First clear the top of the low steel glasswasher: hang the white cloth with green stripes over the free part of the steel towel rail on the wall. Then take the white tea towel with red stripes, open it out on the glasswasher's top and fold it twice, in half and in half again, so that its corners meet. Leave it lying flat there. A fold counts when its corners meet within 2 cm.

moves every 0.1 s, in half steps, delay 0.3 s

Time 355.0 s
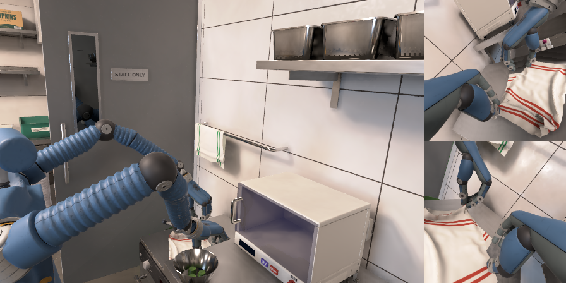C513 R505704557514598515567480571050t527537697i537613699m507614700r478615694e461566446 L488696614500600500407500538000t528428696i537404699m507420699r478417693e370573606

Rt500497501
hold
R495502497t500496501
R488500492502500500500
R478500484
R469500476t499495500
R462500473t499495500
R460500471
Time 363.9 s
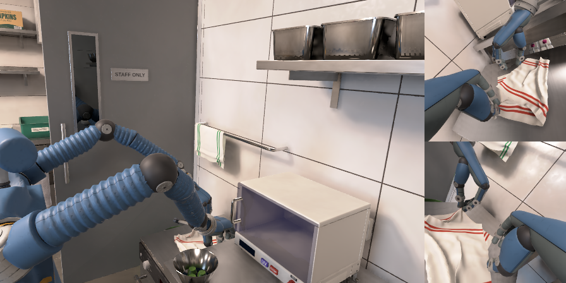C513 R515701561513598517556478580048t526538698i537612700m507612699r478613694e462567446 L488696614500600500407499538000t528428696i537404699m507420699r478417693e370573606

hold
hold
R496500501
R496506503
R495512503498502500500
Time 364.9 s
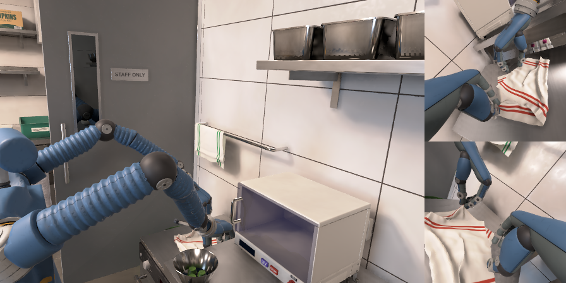C513 R514704561511598515557481580048t526538698i537612700m507612699r478613694e461567450 L488696614500600500407500538000t528428696i537404699m507420699r478417693e370572606

hold
hold
R495502497
R490500490502502498500t502500500
R484500481502506500500
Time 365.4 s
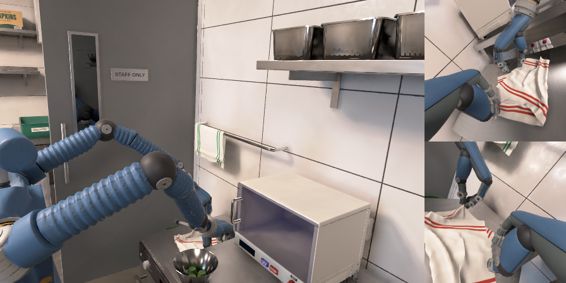C513 R514704561511598515557482580048t526538698i537612700m507612699r478613694e461567451 L488696614500600500407500538000t528428696i537404699m507420699r478417693e370573606

R476500470500508500500
R472500463500510500500
R467500460500510500500
R467502458500510500500t500497500
R467502458498510502500t500497501
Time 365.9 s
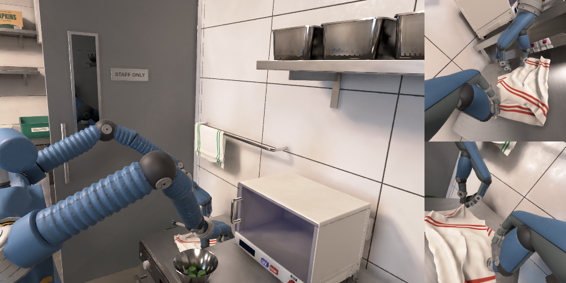C513 R511704557512598515560481577046t527539698i537612700m507612699r478613694e461565448 L488696614500600500407500538000t528428696i537404699m507420699r478417693e370573606

R467502458496510503500
R467502458496510503500t499496501
R467504460498510502500
R475502464498508502500
R480502473t499496500
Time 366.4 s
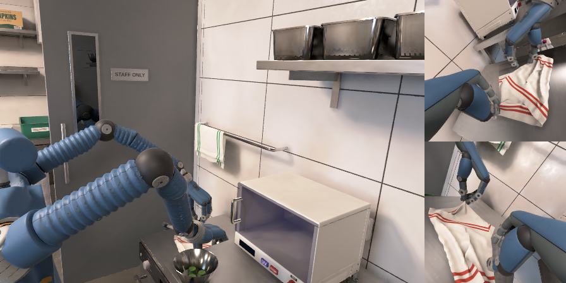C513 R504704548513598514567481572047t527539698i537612700m507612699r478613694e460561442 L488696614500600500407500538000t528428696i537404699m507420699r478417693e370573606

R489502484496502501500
Rt499496500
Rt499496501
hold
R498502498500500500500t499495501
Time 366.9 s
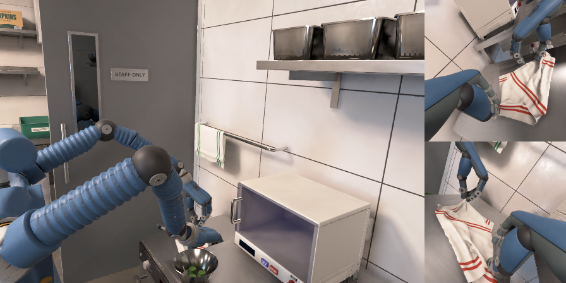C513 R501704543513598513570482569047t527539697i537612700m507612699r478613694e459559441 L488696614500600500407499538000t528428696i537404699m507420699r478417693e370573606

R495502497
R492502491500502500500
R487500486
R481500477500504500500
R478500472500506500500t499495501
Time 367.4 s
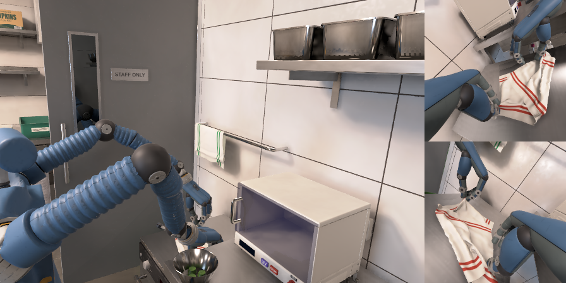C513 R500704542513598512570482569047t527538698i537612700m507612699r478613694e458559441 L488696614500600500407500538000t528428696i537404699m507420699r478417693e370573606

R475502468500508500500
R476502470500508500500
R479502476
R484502481498504500500t499497500
R490502490t499498500
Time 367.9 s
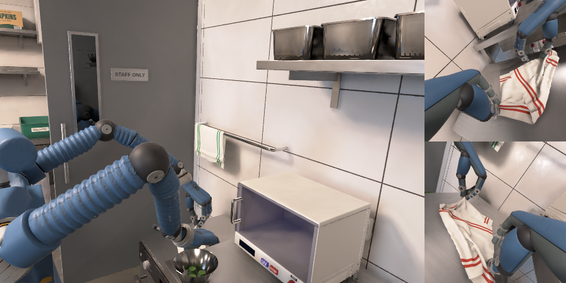C513 R496704536513598512574482565049t526537698i537612700m507612699r478613694e457557438 L488696614500600500407500538000t528428696i537404699m507420699r478417693e370573606

hold
hold
hold
R498494498t500497500
R498484500
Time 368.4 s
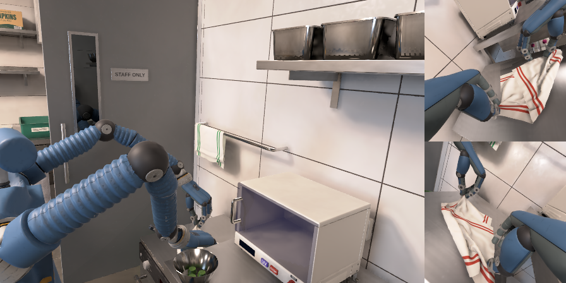C513 R495704535513599511575483564048t525537698i537612700m507612699r478613694e457556438 L488696614500600500407500538000t528428696i537404699m507420699r478417693e370573606

R502470508500498500500t501498500
R505458515500496500500t501501500i500501500m500501500r500501500
R512458528498488500500t501502500 L498500500
R516462540496480501500 L498502500
R523476555494470501500 L498506498
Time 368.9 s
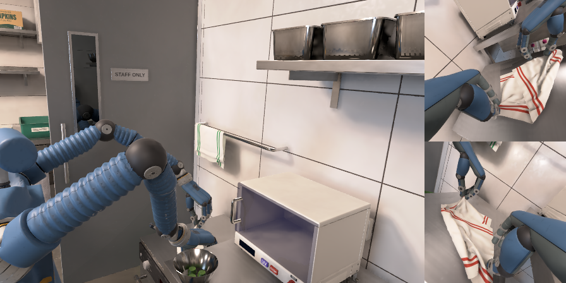C513 R495699536512599511574483565051t526535698i537612700m507613699r478613694e454553438 L488696614500600500407499538000t528428696i537404699m507420699r478417693e370573605

R525486564494464501500 L498506498
R528496570494460501500 L498508498
R529500574494458501500 L500508498
R529502576494456501500 L500508498
R529500576494456501500 L500508498
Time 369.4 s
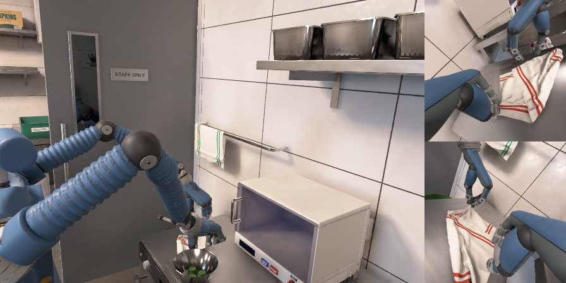C513 R500696548508599508557489581050t526537698i537613700m507613699r478613694e451551446 L488698614500600500407499538000t528428696i537404699m507420699r478417693e371574606

R529500576496456501500 L500508498
R529502576496458501500 L500508498
R529504576496458501500 L500508498
R527504574496460501500e525598575 L500506498
R526504568498462500500 L498506498
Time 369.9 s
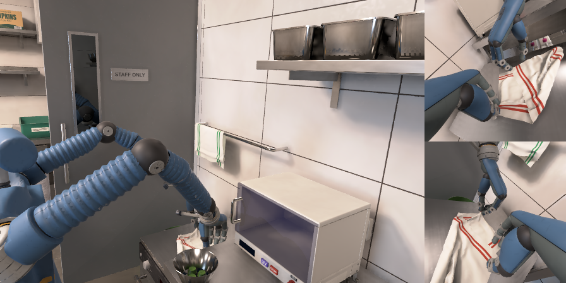C513 R507697565502600502524497597050t526537698i537613700m507613699r478613694e455562460 L489700613500600500407500538000t528428696i537404699m507420699r478417693e372575606

R520502561498468500500 L498504498
R515502544500476498500 L498504498
R508500529502486498500
R505498513502494498500
hold
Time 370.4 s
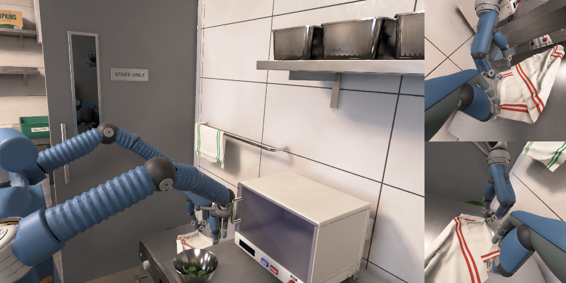C513 R513698580499600497494503600050t526537698i537613700m507613699r478613694e458581475 L489703613500600500407500538000t528428696i537404699m507420699r478417693e372577606

hold
hold
L498498498
hold
hold
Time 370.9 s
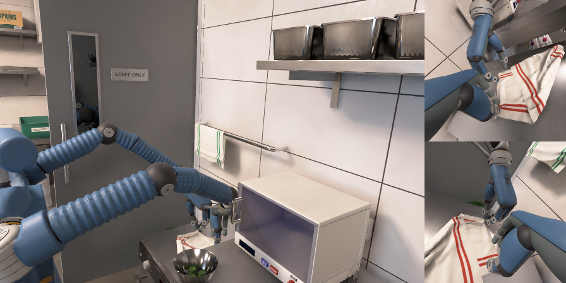C513 R514698581500600498492502600050t526537698i537613700m507613699r478613694e458583476 L489703613500600500407500538000t528428696i537404699m507420699r478417693e372577606

R497502496502494500500
R497508496502486500500
R497516496502476500500
R497520496500472500500
R497518496500472500500
R497514496500478500500
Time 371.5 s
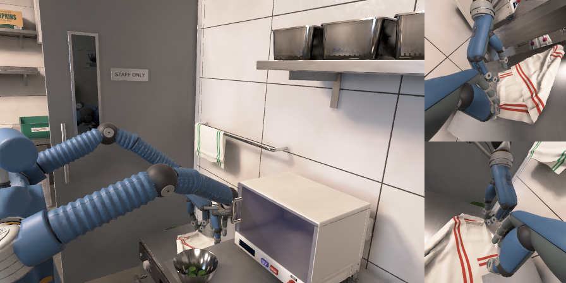C513 R514699581500600498486502599050t526537698i537613700m507613699r478613694e460587476 L489703613500600500407500538000t528428696i537404699m507420699r478417693e372577606

hold
hold
hold
hold
hold
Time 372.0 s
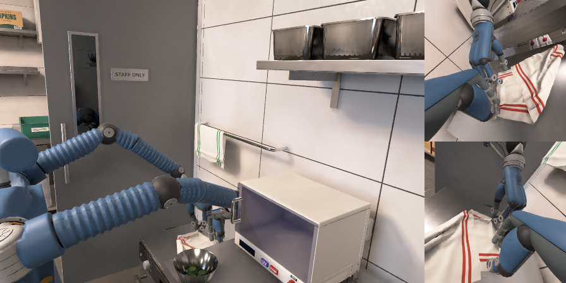C513 R514703581500600499469501595050t526537698i537613700m507613699r478613694e462596478 L489703613500600500407500538000t528428696i537404699m507420699r478417693e372577606

R498498498
hold
R497500496
R497506496
R497512496500500498500
R495516497
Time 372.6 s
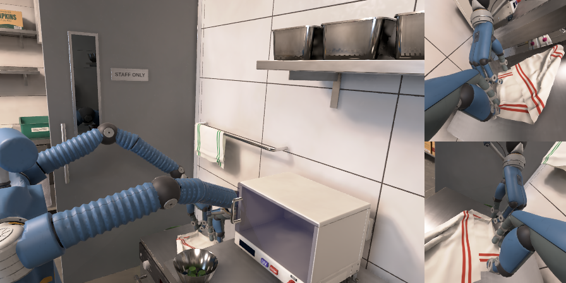C513 R514703581500600499470501595050t526537698i537613700m507613699r478613694e462596478 L489703613500600500407500538000t528428696i537404699m507420699r478417693e372577606

R496514499
R497510496
R497510496
R497508495
hold
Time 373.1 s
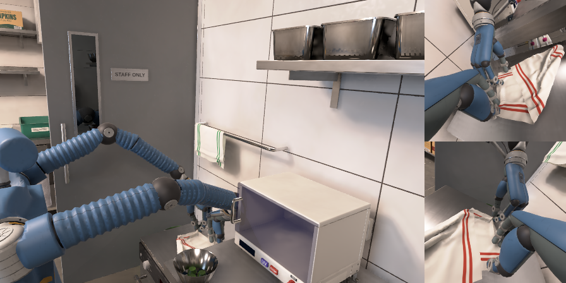C513 R514706581501600499470501595050t526537698i537612699m507613699r478613694e462597478 L489703613500600500407500538000t528428696i537404699m507420699r478417693e372577606

R497506496i500502501
hold
hold
Rt500504500i500497500m500496500r500496500
Rt500505500i500496500r500495500
R497506495t500505500i500495500m500495500r500495500
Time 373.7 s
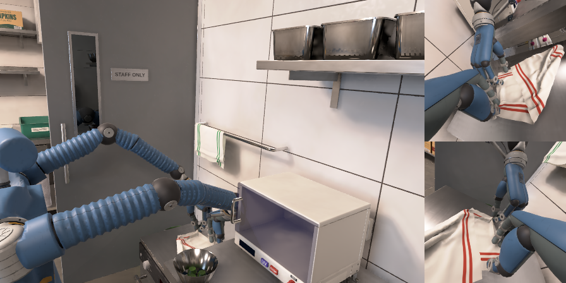C513 R514706581500600499470501595049t526537698i537611700m507613699r478613694e462597478 L489703613500600500407500538000t528428696i537404699m507420699r478417693e372577606

Rt500504500i500496500m500496500r500495500
Rt500504500i500496500m500496500r500495500
Rt500504500i500496500m500496500r500495500
Rt500504500i500496500m500496500r500495500
Rt500504500i500496500m500496500r500495500
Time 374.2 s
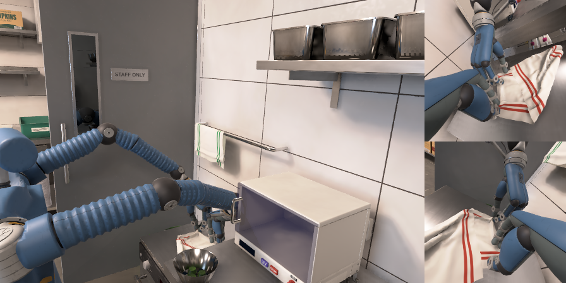C513 R514706581501600499470501595037t527543698i537606700m507606699r478605694e462597478 L489703613500600500407500538000t528428696i537404699m507420699r478417693e372577606

Rt500504500i500496500m500495500r500495500
Rt500505500i500496500m500496500r500495500
Rt500505500i500495500m500495500r500495500
Rt500505500i500495500m500495500r500495500
Rt500505500i500495500m500495500r500495500
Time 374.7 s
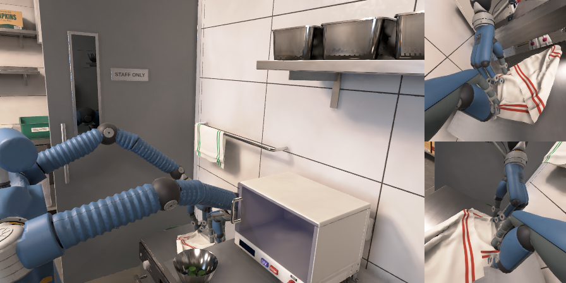C513 R514706581501600499470501595025t527549698i537601700m507599699r478597694e462597478 L489703613500600500407500538000t528428696i537404699m507420699r478417693e372577606

Rt500505500i500494500m500495500r500495500
Rt500505500i500493500m500495500r500495500
R498506492t499505500i500492499m500495500r500495500
Rt499505500i500498499m500495500r500494500
Rt500505500m500495500r500494500
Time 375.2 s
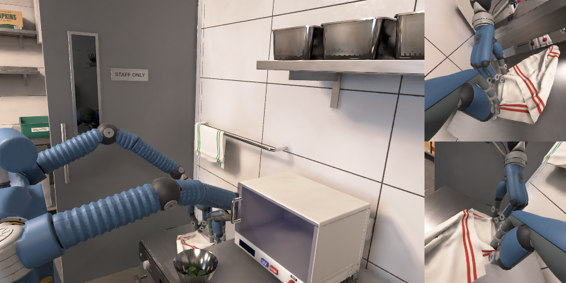C513 R513705582500600499470501595011t527557698i537596701m507592700r478589694e462597478 L489703613500600500407500538000t528428696i537404699m507420699r478417693e372577606

Rt500505500m500495500r500495500
Rt500505500m500495500
R499506494t500505500m500494500
Rt500506500
Rt500507498i500494499m500497499r500501500
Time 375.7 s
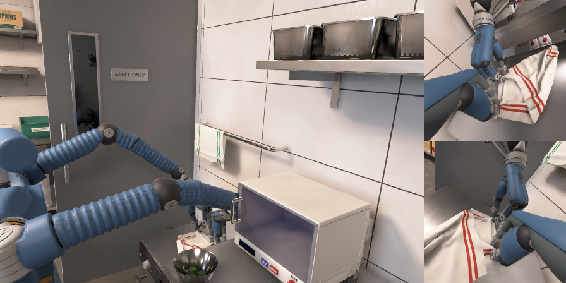C513 R513705581500600499470501595000t527564698i537595700m507585700r478581694e462597478 L489703613500600500407500538000t528427696i537404699m507420699r478417693e372577606

Rt502519493i500487497m501494497r500500499
Rt503530488i499481494m501490495
Rt503531487i499483494m501489495r500499500
hold
Rt503531487
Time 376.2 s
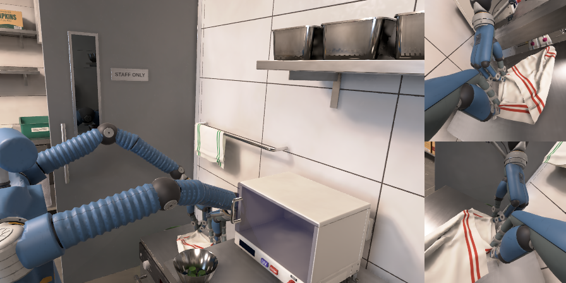C513 R513706582501600499470501595000t527568698i537590700m507583700r478581693e462597478 L489703613500600500407500538000t528427696i537404699m507420699r478417693e372577606

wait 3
R498496492 L496490501
R500484492 L496480503
R502466489 L497468505
R504450491 L497460505
R504448491 L495462505
R504460491 L495470505
R504478491 L495484505
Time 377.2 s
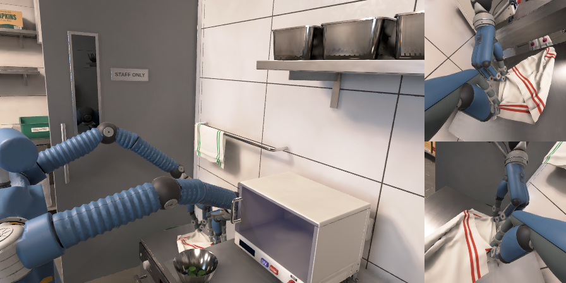C513 R514703581501600499470501595000t527568698i537591700m507583700r478580694e461594477 L489700613500600500407500538000t528427696i537404699m507420699r478417693e371575606

Ri499483493
R503496493
L496496503
hold
hold
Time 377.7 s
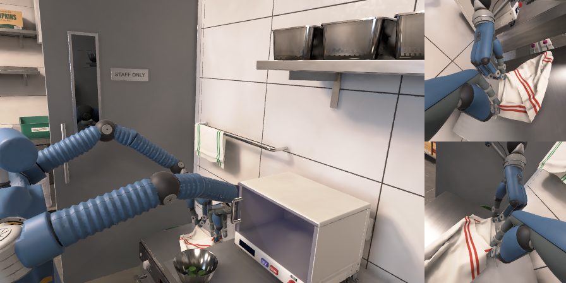C513 R514696580500600499469501595000t527569698i537591700m507583701r478580694e461591477 L489695614500600500407500538000t528427696i537403699m507420699r478417693e370573606

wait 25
R503492493 L495492503
R503480493e501514514 L495480503e514504497
R501464494e501496514 L496462503e516488497
R501446494e501480514 L496444503e516472497
R501434494e499474515 L496432503e513466495
R503438493e499478515 L494438501e511468496
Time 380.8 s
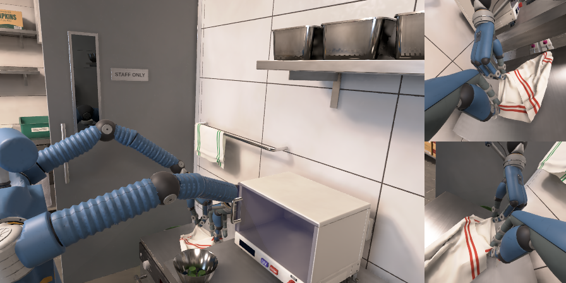C513 R514695580500600499469501595000t527569698i537591700m507583701r478580694e461589477 L489694614500600500407500538000t528427696i537403699m507420699r478417693e370570605

R503444493e501482514 L496444501e514474497
R503452493e501486516 L496452501e514478499
R503452493e501486516 L496452503e516478499
R501452494e501486516 L496452503e514478499
R501452494e501486514 L496452503e514478499
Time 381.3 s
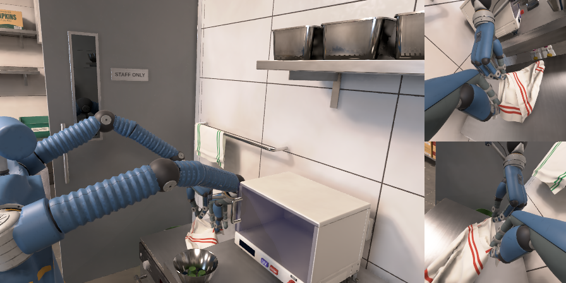C513 R514682580500600499469501595000t527569698i537591700m507583701r478580694e461577477 L489681614500600500407500538000t528427696i537403699m507421699r478417693e370558605

R501452494e503486514 L496452503e515478501
R501450494e501484516 L496450503e516476499
R501454494e501486516 L496452503e516478501
R500464492e502492518 L496464501e516484501
R501480494 L494480501
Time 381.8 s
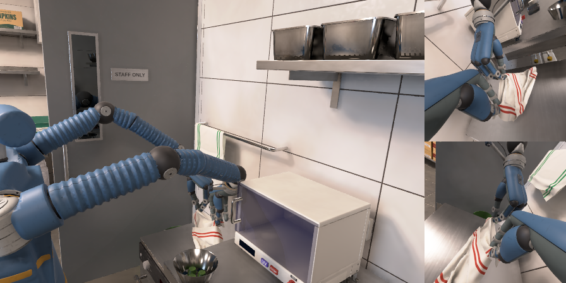C513 R514672581500600499469501595000t527569698i537591700m507583701r478580694e461566477 L489671614500600500407500538000t528427696i537403699m507421699r478417693e370548605

hold
hold
L496496503
hold
hold
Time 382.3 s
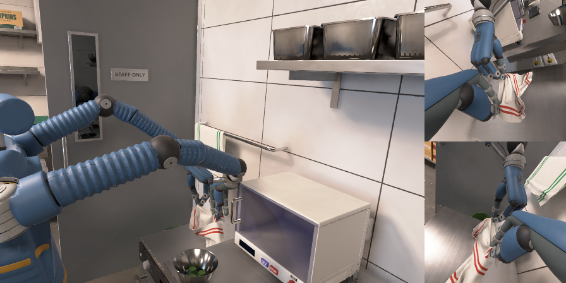C513 R514667580500600499469501595000t527569698i537591700m507583701r478580694e461561477 L489666614500600500407500538000t528427696i537403699m507421699r478417693e370543605

hold
hold
hold
hold
R498488488502502498500 L491488498502500500500
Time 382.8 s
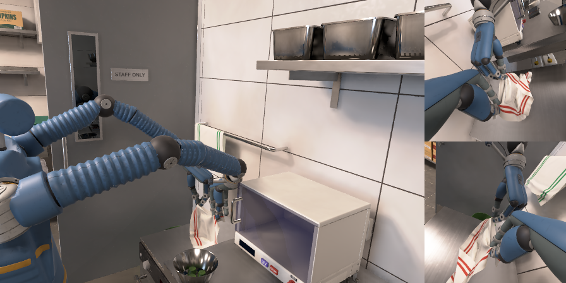C513 R514666580500600499469501595000t527569698i537591700m507583701r478580694e461561477 L489665614500600500407500538000t528427696i537403699m507421699r478417693e370543605

R491480484503506495500 L486480493504498497500
R480462473505512493500 L478462484505496493500
R468446464508516490500 L471450475506494489500
R458432455510520488500 L463436469507494486500
R451424451512524487500 L460428463509492486500
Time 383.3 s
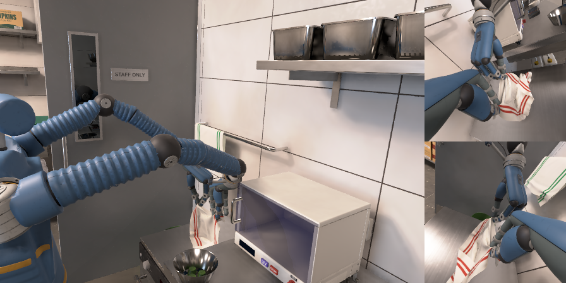C513 R513665580502600500471501596000t527569698i537591700m507583701r478580694e461554473 L488664613501600501407501537000t528427696i537403699m507421699r478417693e368538605

R447422449514526487500 L458424462509492486500
R447420449514524487500 L459424459509492486500
R445420448512522487500 L457424458507494486500
R445420450510520488500 L455424458507494486500
R442422452508514490500 L449422459508496488500
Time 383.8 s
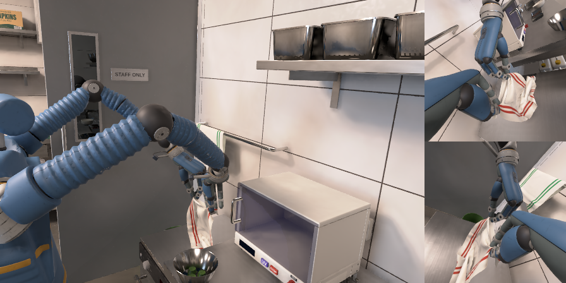C513 R503650571513599509489493599000t527569698i537591700m507583701r478580694e454527452 L481650605513599508406510531000t528427696i537403699m507422699r478417693e353521605

R442422456508510490500 L446422462508496488500
R442422456506504491500 L444422462508498490500
R441422459504502489500 L440424463506500491500
R441422459504500489500 L439422461507502493500
R439422459504500489500 L437422462506502491500
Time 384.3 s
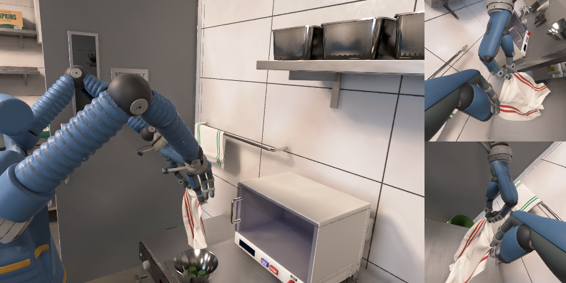C513 R491633561525596516501483599000t528569698i537591700m507583701r478580694e442509434 L471632596525596516406520528000t528426696i537402699m507425697r478417693e336507602

R439422459504500491500 L438422463508502490500
R441424459504500491500 L438426463509500492500e433460471
R441432461504500491500 L440432463507500493500e438462465
R443440460502500491500 L442440463505500495500e442464465
R444450462502500491500 L442450465505500495500e444470464
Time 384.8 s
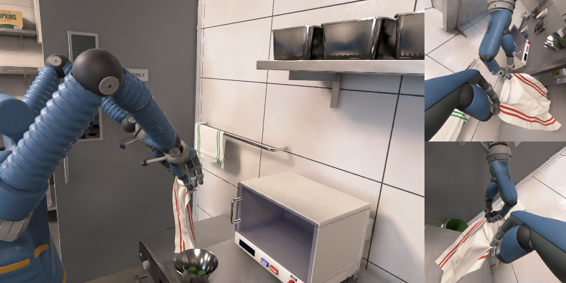C513 R478615552534592522499477597000t528569698i537591700m507583701r478580694e428498419 L458615588534591522409528530000t528426696i537402699m507425697r478417693e317496598

R446454464503500493500 L444456466505500495500e449474467
R449464467501500494500 L447464470505500495500e455478468
R457468470501500496500 L454470473504500497500e462482471
R467478478499500496500e475494478 L465478480504500499500
R476484484500500498500e492502481 L477484486
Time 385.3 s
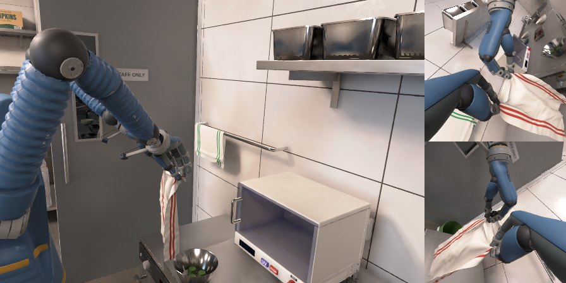C513 R465603544540588526497473596000t528569698i537591700m507583701r478580694e415491407 L446603580541588526411532531000t528426696i537402699m507425697r478417693e301490593

R488490492 L489490494
hold
L496498501
L496498501500500500500
hold
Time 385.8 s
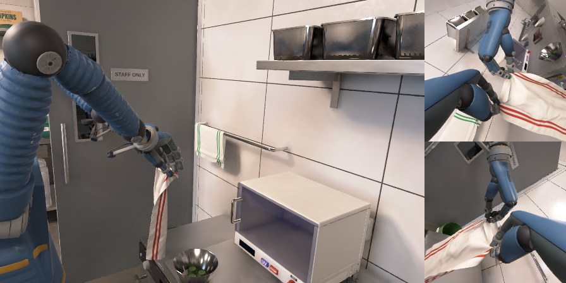C513 R460599541543586527496472596000t528569698i537591700m507583701r478580694e411491402 L440599576542586527411533532000t528426696i537402699m507425697r478417693e296488589

hold
hold
hold
hold
hold
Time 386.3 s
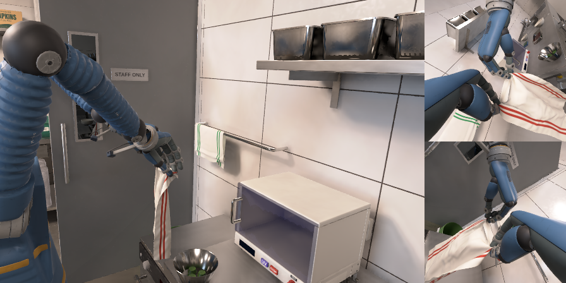C513 R460599541542587527496472596000t528569698i537591700m507583701r478580694e410491403 L440599576542587527411533532000t528426696i537402699m507425697r478417693e296488589

hold
hold
hold
hold
hold
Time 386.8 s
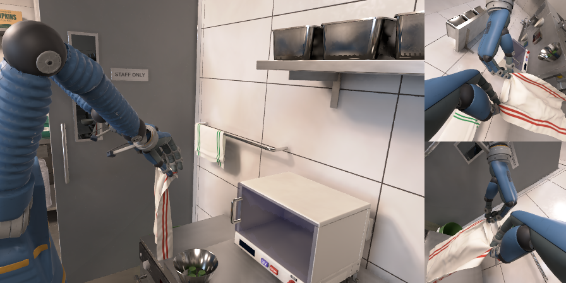C513 R460599541542587527496472596000t528569698i537591700m507583701r478580694e410491403 L440599576542587527411533532000t528426696i537402699m507425697r478417693e296488589

hold
hold
hold
hold
hold
